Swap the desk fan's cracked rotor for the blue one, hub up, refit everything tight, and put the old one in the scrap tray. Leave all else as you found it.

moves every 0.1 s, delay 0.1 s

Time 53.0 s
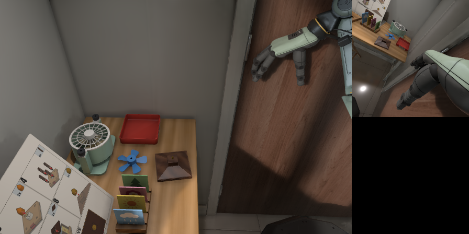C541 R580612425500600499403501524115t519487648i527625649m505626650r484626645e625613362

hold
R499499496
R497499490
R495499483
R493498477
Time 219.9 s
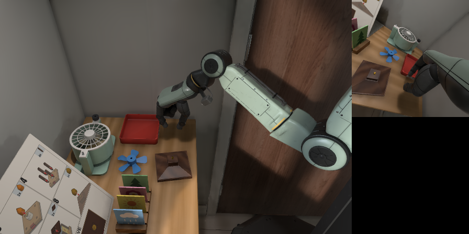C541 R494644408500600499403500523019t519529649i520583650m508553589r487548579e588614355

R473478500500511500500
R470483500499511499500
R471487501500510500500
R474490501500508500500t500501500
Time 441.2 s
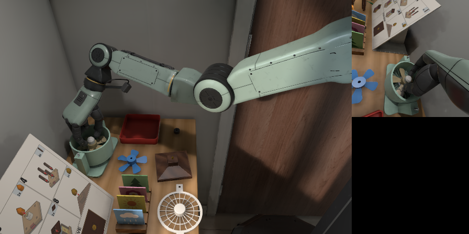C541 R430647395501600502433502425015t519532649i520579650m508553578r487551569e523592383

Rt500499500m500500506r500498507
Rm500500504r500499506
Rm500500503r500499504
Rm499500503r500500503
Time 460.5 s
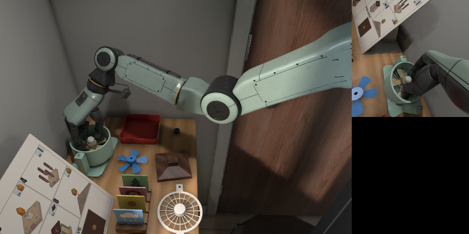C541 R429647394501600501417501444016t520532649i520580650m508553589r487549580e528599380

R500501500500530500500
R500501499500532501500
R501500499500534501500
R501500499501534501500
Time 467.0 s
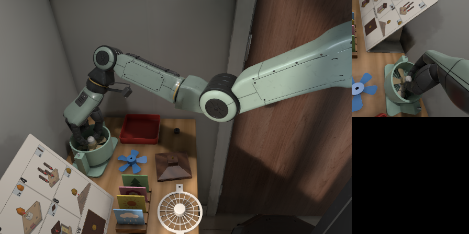C541 R430647395500600503426501432007t521537648i521575650m508553578r487551569e527598380

R501500500500492499500
R501500500500496499500
hold
hold
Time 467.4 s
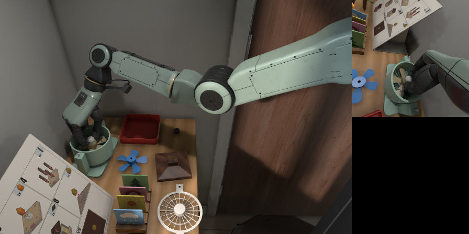C541 R430647395500600503434502425007t519537648i521575650m508553578r487551569e523593382

Rt500502499i500496499
Rt500501500i500499500
Rt500499500i500501500
hold
R500500500t500499500i500501500
Rt500498500i500501500
Rt500496500i500503500
Rt500497500
Rm500500502r500499502
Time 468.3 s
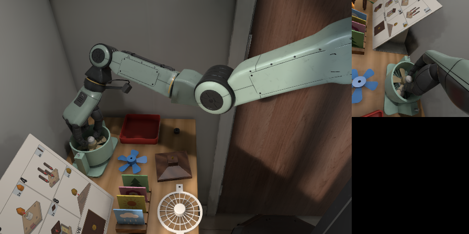C541 R430647395500600503434502425013t519534648i521579650m508553578r487551569e523593382

Rm500498504r500498506
Rt500499500m500500507r500499507
Ri499500500m499500506r500499507
Rm499501505
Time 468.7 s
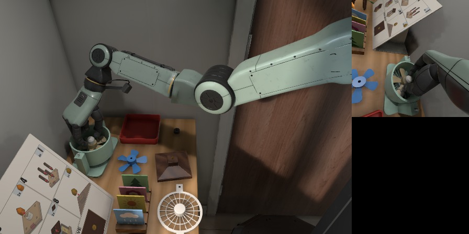C541 R430647395500600503434502425014t519533648i521580650m508552584r487549576e523593382

Rr500500503
Rm500500503
R500500500500503500500
R500500500499509501500m500500502
R501500499499516501500
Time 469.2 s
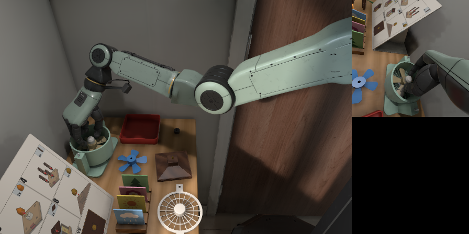C541 R430647395500600503433502426015t519532648i520580650m508552588r487549580e524593382

R501500500500521501500
R500500500500525501500
R500501500500529501500
R500501500500531501500
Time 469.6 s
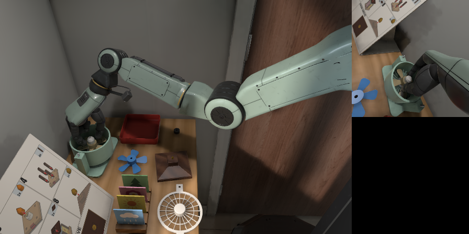C541 R430647394499600502413500450015t519532648i520580650m508552589r487549580e531603377

R500500500500532501500
R500500500500533501500
R499500499500533501500
R499500499500533501500
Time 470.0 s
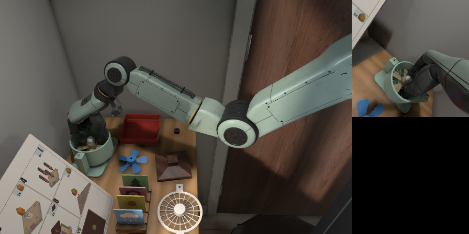C541 R430647394499600501400499498015t519532648i520580650m508552589r487549580e538612369

R499500499501533501500
R500500499501533501500
R500499499500533501500
R500500499500533500500
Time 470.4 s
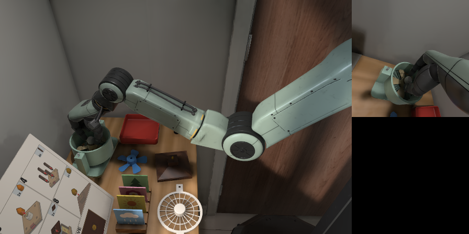C541 R429647394497600501412497547015t519532648i520580650m508552589r487549580e539615362

R500500500500533500500
R499500500501532500500
R500501499501530500500
R500501499500528500500
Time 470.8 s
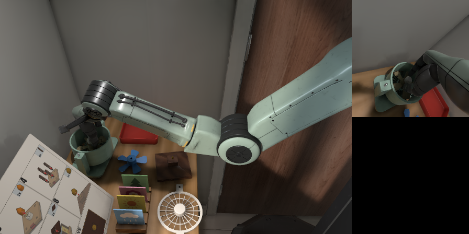C541 R429647393496600502446497584015t519532648i520580650m508552589r487549580e533611357

R500500499499524499500
R500500500498519498500
R500500501498513498500
R500500500498506498500
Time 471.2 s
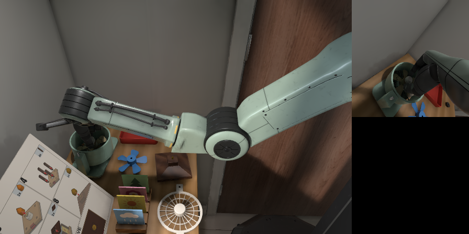C541 R429647393497600501480498598015t519532648i520580650m508552589r487549580e525603355

hold
R500499500500500500500
hold
Rt501503500i501495500
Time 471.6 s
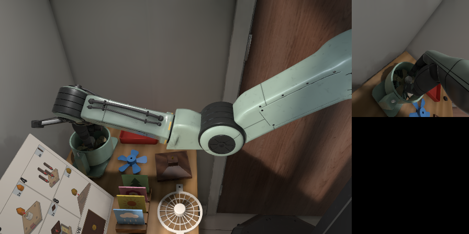C541 R429647393499600500486500599015t519532648i520580650m508552589r487549580e523601355

R500500499t501504500i501494500
R501500499t501504500i501494500
Rt500504500i500494500
Ri500499499
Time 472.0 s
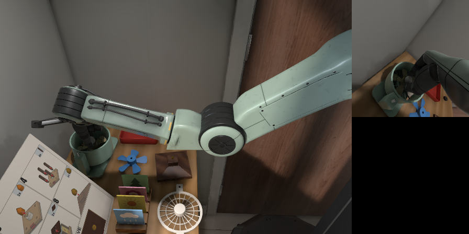C541 R429647393499600500486500599009t520536648i521576651m508552589r487549580e523601355

Rt500501499i501495498
Rt500505498i501492497m500500497r500500497
Rm500500496r500500496
hold
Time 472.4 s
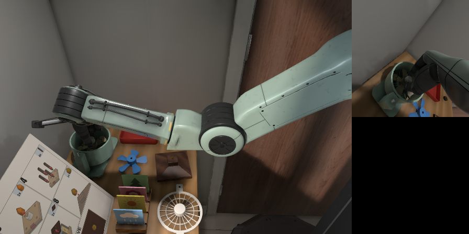C541 R429648393499600500486500599008t520536648i521575650m508552589r487549579e523601355

R500500500500497500500m500500496r500500497
R500500500500493500500m500500496r500500497
R500500499500490500500m500500496r500500497
R500500500500488500500m500500496r500500497
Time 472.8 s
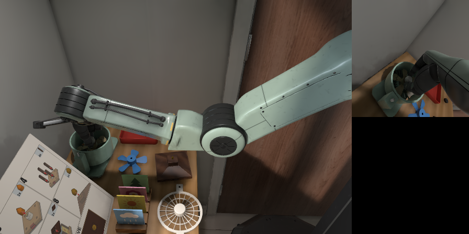C541 R429648393499600500481500598008t520537648i521574650m508553583r487549574e524602355

R500500500500485500500m500500496r500501497
R501500500500483500500
R500500500500482500500
R500500499500481500500m500501499r499501499
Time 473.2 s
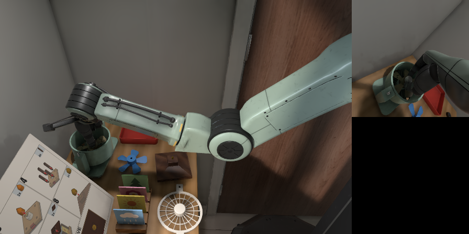C541 R429648393499600500459500591008t520537648i521574650m508553579r487550571e529607356

R500500500500480500500
R501500500499479500500
R500500500499477500500
R500500500500476500500
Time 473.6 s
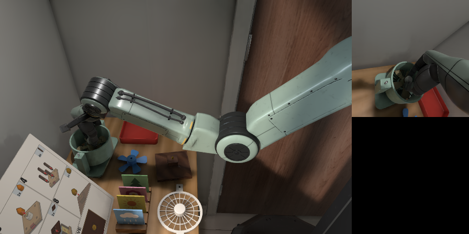C541 R429647393500600499433500575008t520537648i521574650m508554578r486551570e534611359

R501499499500476500500
R501500500499476500500
R500500500499475500500
R500500500500475500500
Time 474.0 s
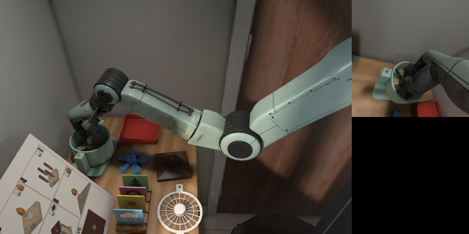C541 R429648393501600500411501545008t520537648i521574650m508554578r486551570e538613363

R501500500500475500500
R501500500499475500500
R500500500499475500500
R500500500500476500500
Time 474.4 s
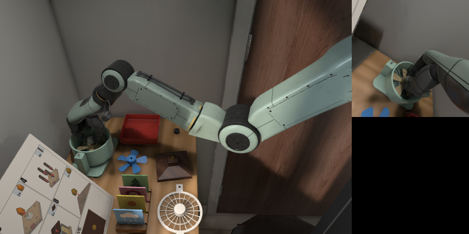C541 R430648394501600500400501508008t519537648i521574650m508554578r486551570e538612368

R501500500500476499500
R501500500500477499500
R500500500499478500500
R501499500499479500500
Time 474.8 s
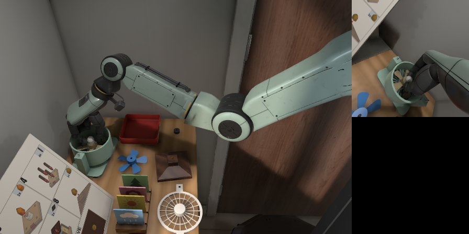C541 R430648394501600502404501471008t519536648i521574650m508554578r486551570e534607374

R501500501500481500500
R500500500500482500500
R500499500500483499500
R500499501500485499500
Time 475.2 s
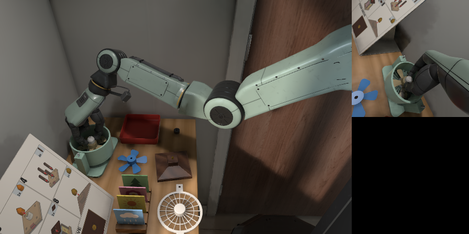C541 R430648394500600502418501443008t519536648i521574650m508554578r486551570e529601379

R500500501500487500500
R500500500500489500500
R501499500500492500500
hold
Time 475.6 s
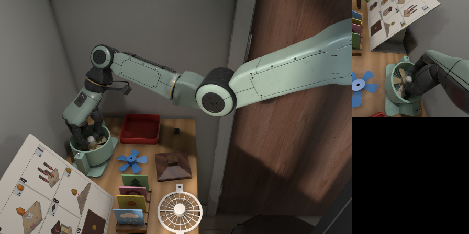C541 R430648394500600502431502427008t519536648i521574650m508554578r486551570e524593382

hold
hold
Rt501503500i501497500
Rt500499500i500499500
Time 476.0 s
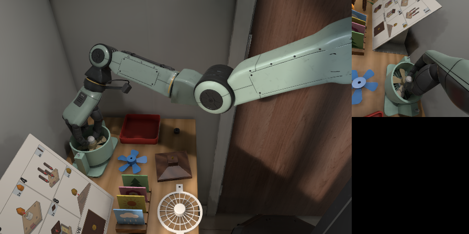C541 R430647394500600502434501425008t519536648i521574650m508554578r486551570e523592382

Ri500501500
hold
Rt500499500
Rt500498500i500501500
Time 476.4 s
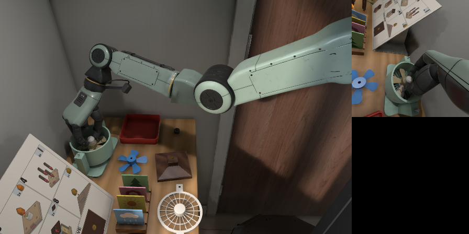C541 R430647394500600502434501425010t519535648i521576650m508554578r486551570e523592382

Ri499502499
hold
hold
Ri500502500m500500502r500499504
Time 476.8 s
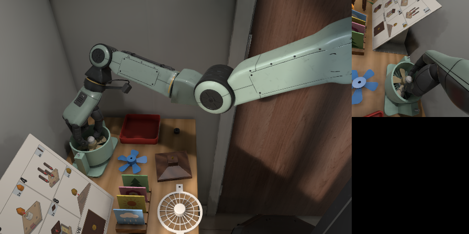C541 R430647395500600502434502425013t519533648i521577649m508554578r486551570e523592382

Ri500502501r500499506
Rt501499501m500497506r501498507
Rm500499505r501499506
hold
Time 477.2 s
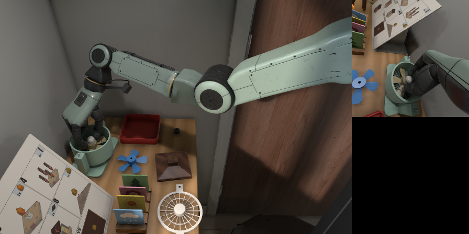C541 R430647394500600502434502425014t519533648i521580650m508553581r486549575e523592382

Rm500500503r500500502
R500497500m500500503
R500492500499500500500i499500500
R500486501m500500503
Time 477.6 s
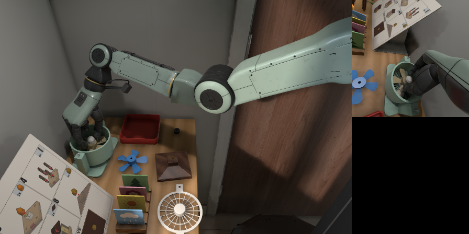C541 R430647394500600502434502425014t520532649i521580650m508552586r487549579e523592382

R500482501499500499500m500500503
R500482500
R500484501499499499500m500501501
R500488501
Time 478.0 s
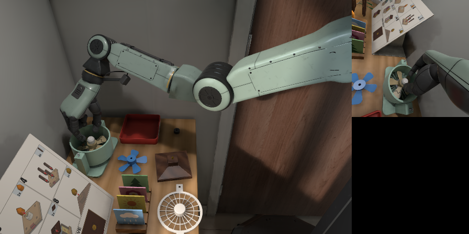C541 R430640395501600500434501425014t520532649i520580650m508552589r487549579e522591383

hold
hold
hold
Rt500498500i500502500m499500501
Rt499489502i500513502m499501511
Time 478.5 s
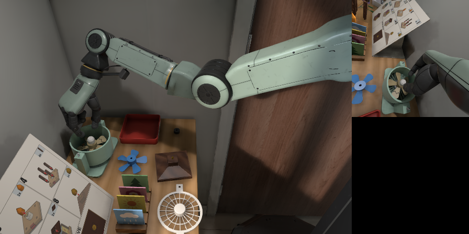C541 R430637395502600500434501425015t520532649i520580650m508552589r487549579e522589384

Rt499474502i504529502m498517541
Rt500463499i508537499m498543555
Rt501467497i507527498m500568544
Rt501479497i507517497m502549519
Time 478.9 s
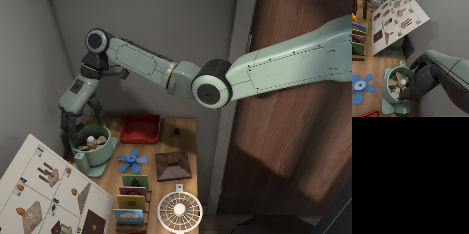C541 R430637395502600500434501425077t519501650i526615652m506580641r487549579e522589384

Rm502529502
Rm501512499
hold
hold
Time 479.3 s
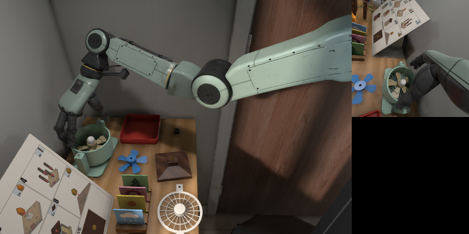C541 R430637395502600500434501425115t520487648i531624650m508624650r487549579e522589384

R500500500500502500500t500506501i500499500m500497500
R500500499500503500500t500509501i500495500m500493500
R500500499500503500500t500511501i500493500m500490500
R500500500500503500500t500511500i500494499m500490500
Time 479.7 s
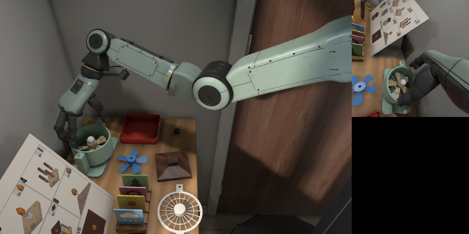C541 R430637395502600500432501427105t520495649i530617652m508620650r487549579e522590383

R500500500500504500500t500511500i500495498m500490500
R500500500500504500500t500511500i500494499m500490500
R500501500500504500500t500510500i501492500m500489500
R500501500500505500500t500511500i501491500m500489500
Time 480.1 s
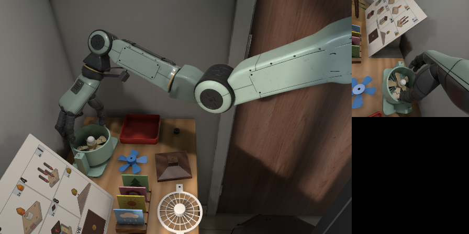C541 R430637395501600499428501431081t520508649i530609650m508607650r487549579e523592383

R500501500500506500500t500510500i500490500m500489500
R500500500500506501500t500509500i500490500m500489500
R501500500500506500500t500508500i500489500m501489500
R501500499500506500500t500508500i500489500m501489500
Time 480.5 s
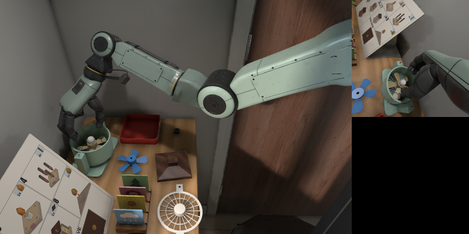C541 R430637395501600499422500437055t520520649i531596650m508593650r487549579e525595381

R500500499500506500500t500509500i500489500m500489500
R500501499500506500500t500509500i500489500m500495500
R500501500500506500500t500503500i500494500m500495500
R501501501500506500500t500503500i500495500
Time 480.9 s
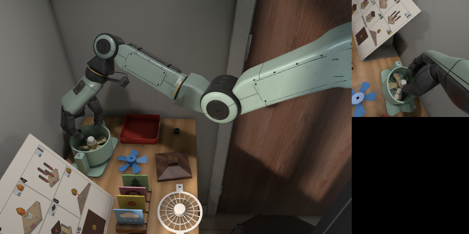C541 R430638394501600499416500445032t520531649i531582650m508582650r487549579e527598380

R501500500500506500500t500502499
R501501500500505500500t500506499i499496499m500497499r500500497
R500501500500505500500t500502500i500499500m499500500r500500501
R500500500500505500500t500502500i500498500m500499500r500500501
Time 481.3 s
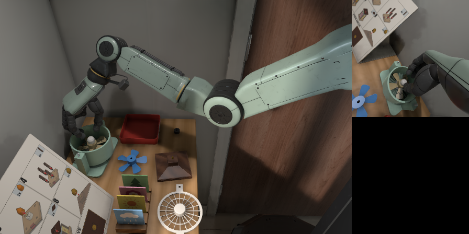C541 R430638394501600499412500453024t520534648i530578650m508578649r487549578e529601379

R500500500500505500500t499499500i500501500m500501500
R500500500500505500500
R501501499501504500500i500501500m500501500
R500501499501503500500
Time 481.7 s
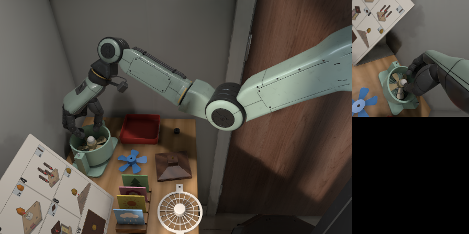C541 R430638394501600499408500460025t519534648i530579650m508579649r487549580e530603378

R500500500500503500500
R500500501499503500500
hold
hold
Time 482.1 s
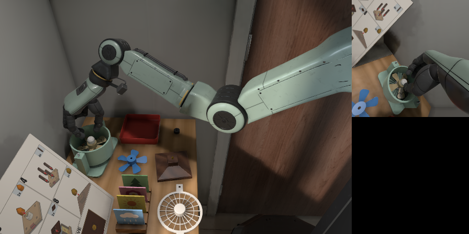C541 R430638394501600498407500464026t519534648i531579650m508579649r487549580e531604377

hold
R500503499
R500506499
R500510500501500500500
R500511500
